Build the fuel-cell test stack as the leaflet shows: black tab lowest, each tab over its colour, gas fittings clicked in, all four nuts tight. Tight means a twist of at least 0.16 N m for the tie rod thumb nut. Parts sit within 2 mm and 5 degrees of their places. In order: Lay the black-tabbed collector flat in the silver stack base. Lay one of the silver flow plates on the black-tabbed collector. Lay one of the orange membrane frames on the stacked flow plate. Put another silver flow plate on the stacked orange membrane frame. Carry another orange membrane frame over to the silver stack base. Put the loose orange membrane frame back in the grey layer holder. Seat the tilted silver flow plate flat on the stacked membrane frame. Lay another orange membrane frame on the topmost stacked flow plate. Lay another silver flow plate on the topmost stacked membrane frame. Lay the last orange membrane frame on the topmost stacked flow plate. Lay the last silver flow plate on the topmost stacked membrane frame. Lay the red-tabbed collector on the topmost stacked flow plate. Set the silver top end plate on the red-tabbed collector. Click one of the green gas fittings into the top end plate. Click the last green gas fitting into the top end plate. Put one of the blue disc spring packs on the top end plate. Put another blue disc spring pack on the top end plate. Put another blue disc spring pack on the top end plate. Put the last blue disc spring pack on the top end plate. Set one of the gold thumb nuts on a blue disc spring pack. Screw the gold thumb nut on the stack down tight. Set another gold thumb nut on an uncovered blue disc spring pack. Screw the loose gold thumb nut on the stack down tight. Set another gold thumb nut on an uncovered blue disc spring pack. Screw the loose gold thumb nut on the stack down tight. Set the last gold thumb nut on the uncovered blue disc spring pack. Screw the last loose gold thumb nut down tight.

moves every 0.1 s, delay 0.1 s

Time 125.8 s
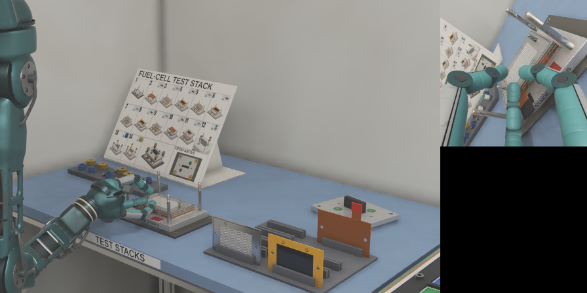C516 R458645645570520568487598485017t500482652i515508652m486508652e403642539

R517463513498494498500
R523466503496495497500
R529473489493498498500
R531483477491501499500
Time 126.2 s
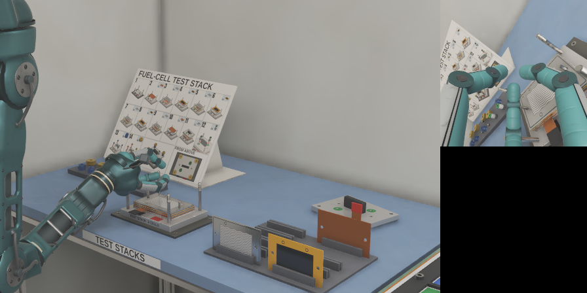C516 R466630648567522571491597479019t500482653i515509652m485509653e401642543

R531492469489502500500
R531497465486503501500
R532498463484503502500
R532499464482503504500
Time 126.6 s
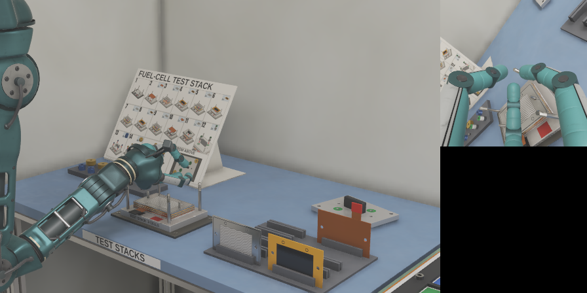C516 R481627635569535564490592461019t500482653i515509652m485509653e396642545

R530499466482502505500t500499500
R527499469482502505500
R525499472482501505500
R524499473482500506500
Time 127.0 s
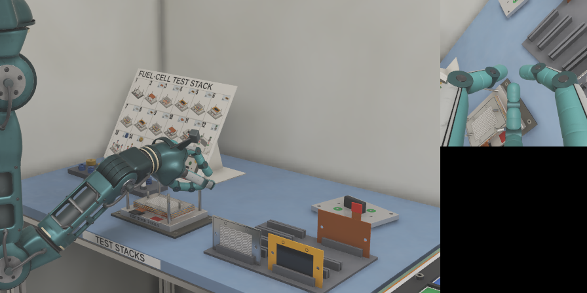C516 R495626618567556548483575436019t500482653i515509652m485509653e404644555

R523499475482500508500
R522499476483501509500
R522499475483501509500
R523499475484502510500
